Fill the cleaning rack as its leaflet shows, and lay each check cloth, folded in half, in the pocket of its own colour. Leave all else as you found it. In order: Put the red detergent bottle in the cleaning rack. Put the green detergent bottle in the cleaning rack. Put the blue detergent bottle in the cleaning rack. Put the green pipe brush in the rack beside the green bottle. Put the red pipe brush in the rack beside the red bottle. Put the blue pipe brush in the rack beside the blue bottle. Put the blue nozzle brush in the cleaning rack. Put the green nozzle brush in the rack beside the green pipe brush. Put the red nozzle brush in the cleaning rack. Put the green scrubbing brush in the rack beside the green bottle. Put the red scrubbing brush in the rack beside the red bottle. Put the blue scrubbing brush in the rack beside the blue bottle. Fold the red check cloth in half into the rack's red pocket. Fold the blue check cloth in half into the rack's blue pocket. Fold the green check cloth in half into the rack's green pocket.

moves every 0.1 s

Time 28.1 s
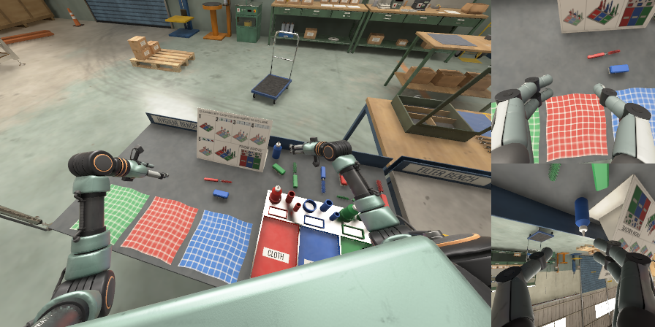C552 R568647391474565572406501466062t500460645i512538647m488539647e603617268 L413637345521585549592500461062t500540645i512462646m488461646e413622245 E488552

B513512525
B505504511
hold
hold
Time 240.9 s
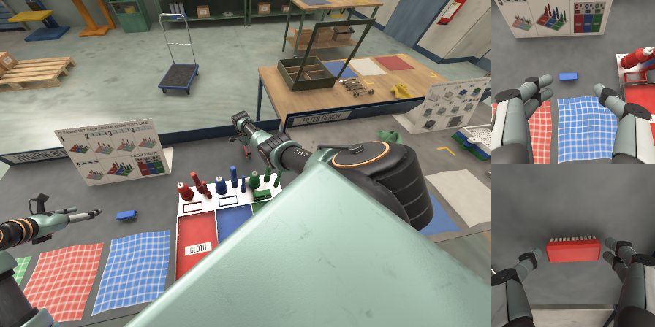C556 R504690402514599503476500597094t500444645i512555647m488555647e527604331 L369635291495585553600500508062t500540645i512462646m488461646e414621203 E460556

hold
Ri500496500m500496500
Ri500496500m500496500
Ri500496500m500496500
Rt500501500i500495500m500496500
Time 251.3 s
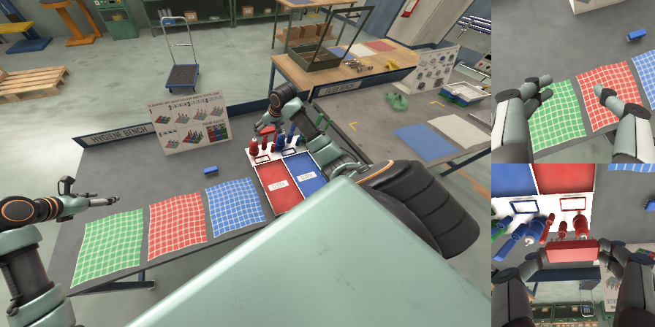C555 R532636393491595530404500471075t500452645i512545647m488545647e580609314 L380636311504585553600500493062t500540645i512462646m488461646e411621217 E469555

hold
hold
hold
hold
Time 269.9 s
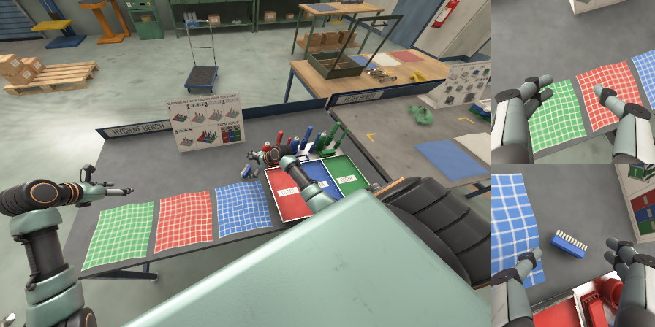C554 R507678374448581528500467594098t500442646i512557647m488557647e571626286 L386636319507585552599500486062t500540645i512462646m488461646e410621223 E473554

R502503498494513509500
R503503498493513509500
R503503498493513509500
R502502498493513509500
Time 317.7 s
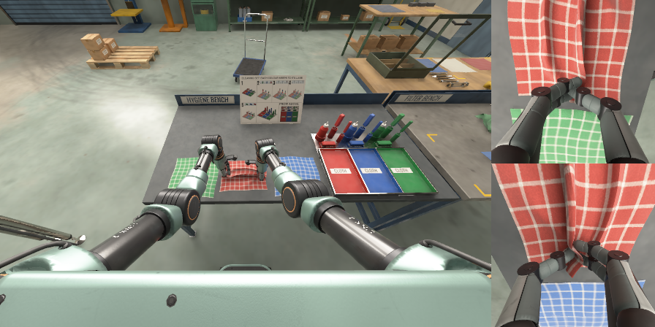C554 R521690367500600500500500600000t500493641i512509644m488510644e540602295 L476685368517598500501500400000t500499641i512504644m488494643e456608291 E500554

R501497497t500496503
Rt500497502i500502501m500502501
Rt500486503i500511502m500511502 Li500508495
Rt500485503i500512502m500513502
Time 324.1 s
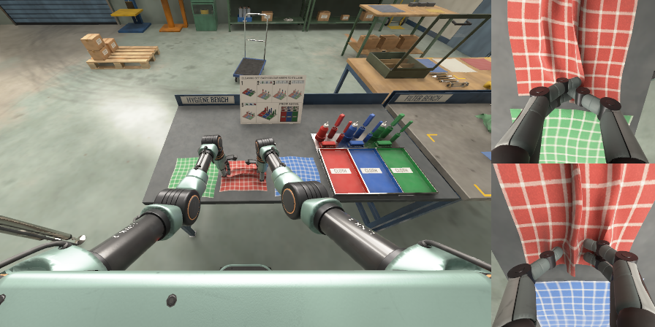C554 R521689367500600500500500600030t500476646i512523647m488523646e540603294 L476685368517598500501500400000t500499641i512504643m488494643e456608291 E500554

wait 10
Ri500500499
hold
hold
hold
Ri500500501
R500499498
hold
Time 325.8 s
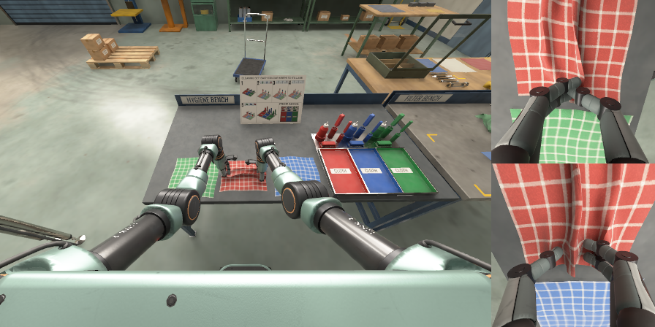C554 R521689367500600500500500600030t500476646i512523647m488523646e540603294 L476685368517598500501500400000t500498641i512504643m488494643e456608291 E500554

R500500498
Rm500500501
Ri500501500
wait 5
Rm500502500
hold
Rm500502501
R500499497m500502501
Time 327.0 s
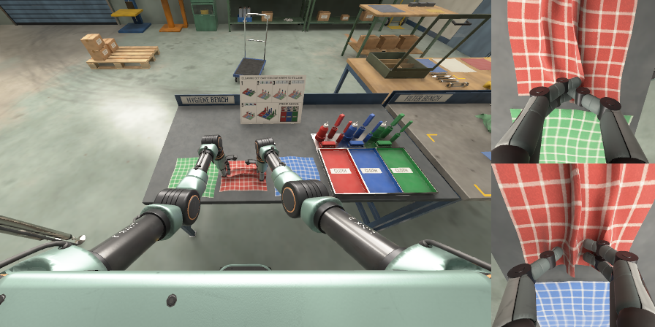C554 R521689367500600500500500600030t500476646i512523646m488522646e540602295 L476685368517598500501500400000t500498641i512504643m488494643e456608291 E500554

hold
hold
hold
Rm500502501
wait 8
Rm500503500
hold
hold
hold
Rm500502501
hold
hold
R501500498
Rm500501501
hold
hold
R500499497
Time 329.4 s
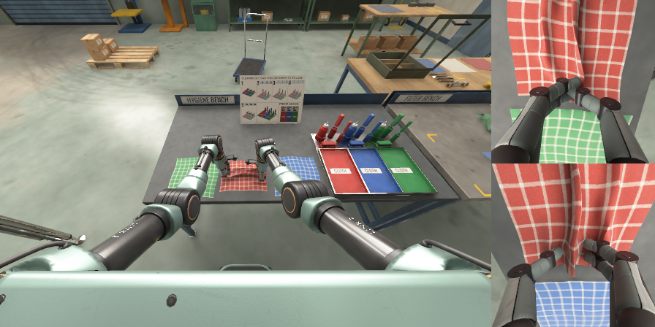C554 R521689367500600500500500600030t500476646i512523646m488523647e540602295 L476685368517598500501500400000t500499641i512504643m488494643e456608291 E500554

Ri500500501
hold
Ri500499500
hold
Rm500501500
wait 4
Ri500500499
hold
hold
hold
Ri500500501
hold
R501500498m500500501
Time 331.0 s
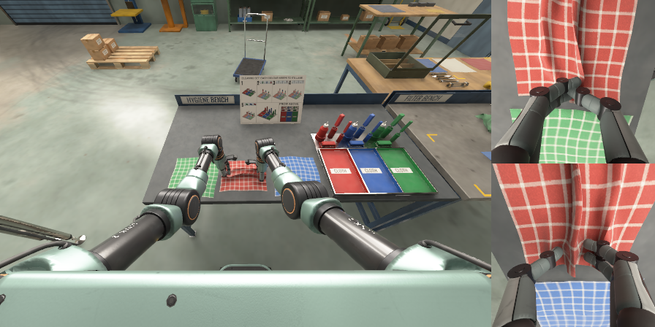C554 R521689367500600500500500600030t500476646i512523647m488524647e540603294 L476685368517598500501500400000t500498641i512504643m488494643e456608291 E500554

hold
hold
R500499497i500501500
hold
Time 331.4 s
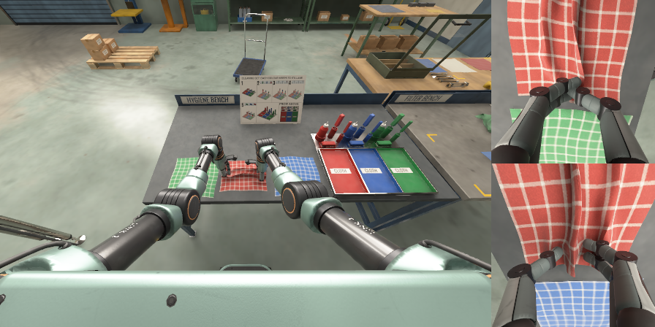C554 R521689367500600500500500600030t500476646i512523647m488523647e540603294 L476685368517598500501500400000t500499641i512504643m488494643e456608291 E500554

Rm500500499
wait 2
Rt500507501i500495501m500495501
R501499498i500494501
Rt500508500i500494500m500494500
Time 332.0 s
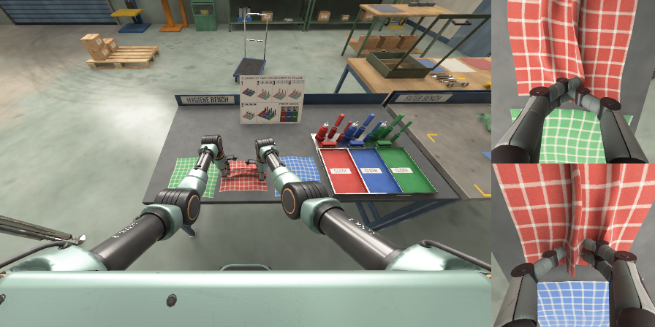C554 R521689367500600500500500600026t500479646i512522647m488522647e540603294 L476685368517598500501500400000t500499641i512504643m488494643e456608291 E500554

Rt500510498i500492499m500492499
Rt500511498i500491499m500492499
Rt500509498i500492499m500492499
Ri500491498m500492499
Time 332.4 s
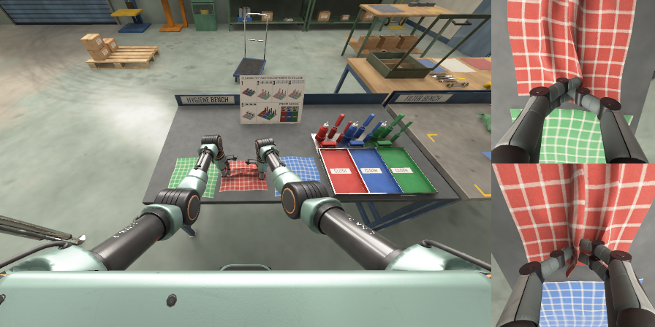C554 R521689367499600500500500600005t500492644i512516647m488512646e540603294 L476685368517598500501500400000t500498641i512504643m488494643e456608291 E500554

Ri500491498m500492498
Ri500491497
Ri500492498
hold
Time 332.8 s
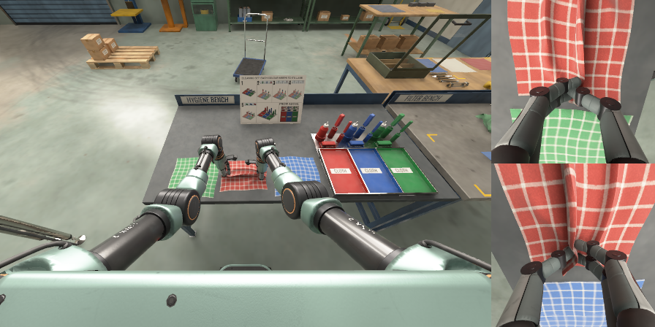C554 R521689367500600500500500600000t500493644i512509646m488508646e540603294 L476685368517598500501500400000t500498641i512504643m488494643e456608291 E500554

hold
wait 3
R500498498 L500498499
R500494498 L500494498
R500490498500500501500 L500490498
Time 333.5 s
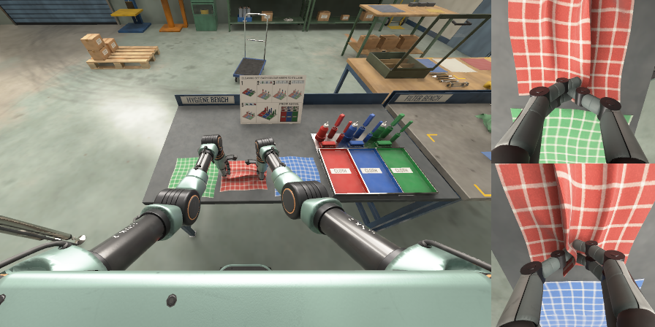C554 R521689367500600500500500600000t500492644i512507646m488507646e540603294 L476684368517598500501500400000t500498641i512504643m488494643e456608291 E500554

R501484498501500502500 L500485498
R501481498500500502500 L501481497
R501478498500500502500 L501478497
R501476499500500502500 L501478498499500500500t500490494
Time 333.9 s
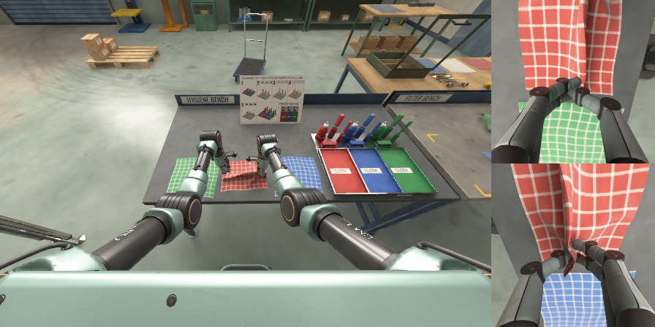C554 R521681367497600500500500600000t500492644i512507646m488507645e540607290 L476677368517598500501500400000t500498641i512504643m488494643e457610289 E500554

R502476499499500503500 L501477498
R502477499498500503500 L501476499499500501500
R502476500499500502500 L501477498498500501500
R502476500499500502500 L501477498
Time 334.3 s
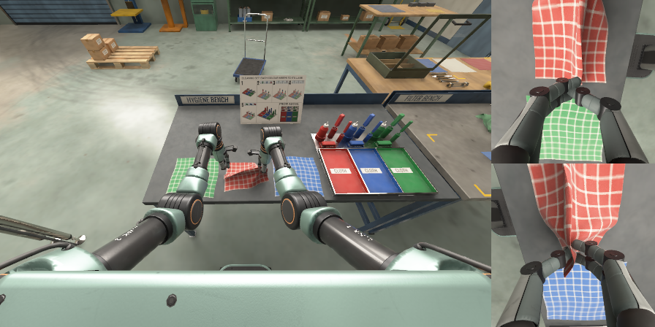C554 R522671367493600499500501600000t500492644i512507646m488507645e540608289 L477667368517599498501498400000t500498641i512504643m488493643e458609289 E500554

R501477499499500503500 L501477498499500500500
R501476499499500503500 L501476499499500500500
R501476499498500502500 L501476499498500501500
R502477500498500502500 L501477498
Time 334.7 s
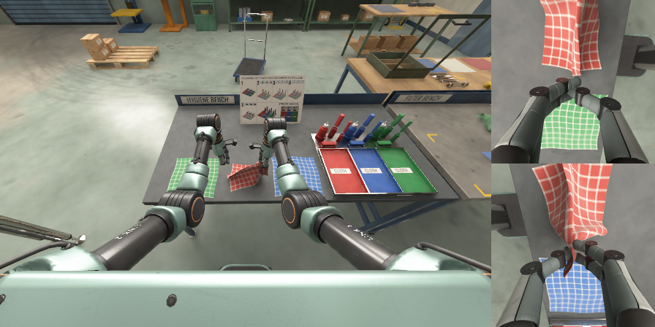C554 R522663367489599497500503600000t500492644i512507645m488507645e541607290 L477659368516599497501497400000t500498641i512504643m488493643e459608290 E500554

R502480500499500502500 L502480498
R501482499499500502500 L501483498499500500500
R500486499 L501487498
R501490499 L500491499
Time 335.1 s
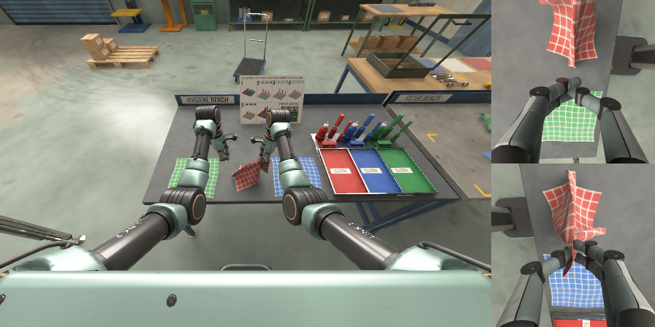C554 R523654368487599495500505600000t500492644i512507645m488507645e541606291 L478651367516599495501495400000t500498641i512504643m488493643e460606291 E500554

L500496499
hold
hold
R500499499
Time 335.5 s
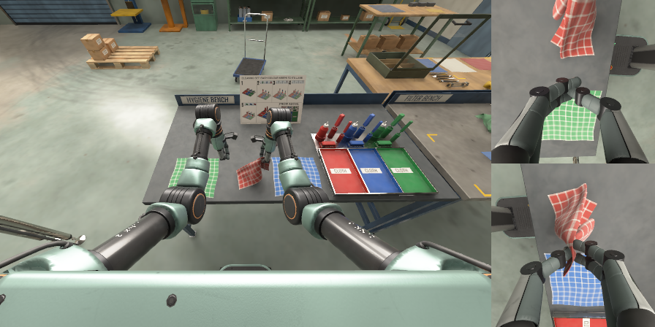C554 R523654367487599495500505600000t500492644i512507645m488507645e541606291 L478650367516599495501495400000t500498641i512504643m488493643e460606292 E500554

hold
hold
hold
hold
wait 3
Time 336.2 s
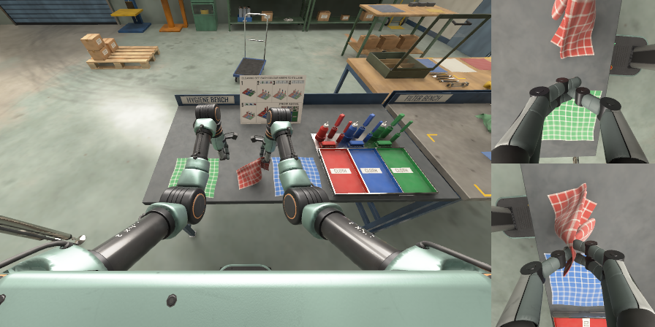C554 R523654367487599495500505600000t500492644i512507645m488507645e541606291 L478650367516599495501495400000t500498641i512504643m488493643e460606292 E500554

L502503500500500498500t500492495i500506496m500505498
L504508501501500496500t500507501i500491501m500494501
L507514502503500494500t500527504i500471503m500478503
L509519503503500492500t500534505i500464504m500476503
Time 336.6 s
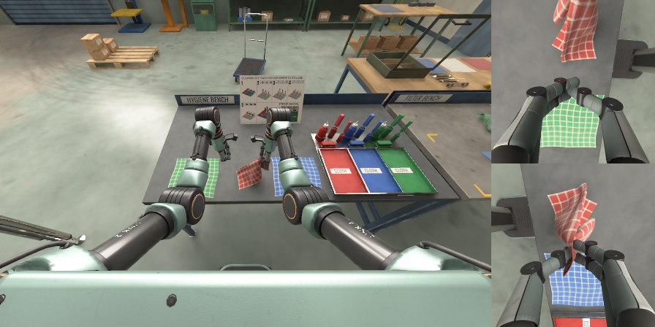C554 R523654367487599495500505600000t500492644i512507645m488507645e541606291 L479652368519598496501496400000t500500640i512501643m488491644e459607291 E500554

L510522504504500490500m500477502
L510523505504500489500t500519502i500481501
L511524505504500489500t500509500
L512523505504500490500
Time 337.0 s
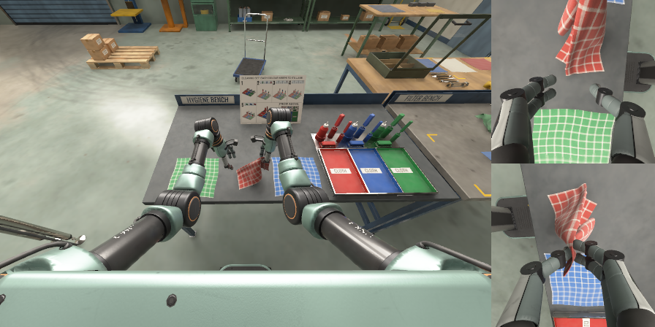C554 R523654367487599495500505600000t500492644i512507645m488507645e541606292 L485664371535594501500501400053t500535646i512466647m488465647e456609290 E500554

L514525503504500492500
L517526501503500494500
L519524498
L520524497
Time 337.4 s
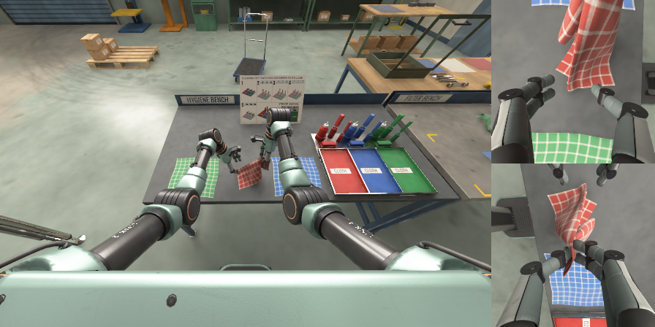C554 R523654367487599495500505600000t500492644i512507645m488507645e541606291 L492675372543590504500505400055t500537645i512465647m488464646e456608291 E500554

L518520496
L514516496
L510512496
L506507497
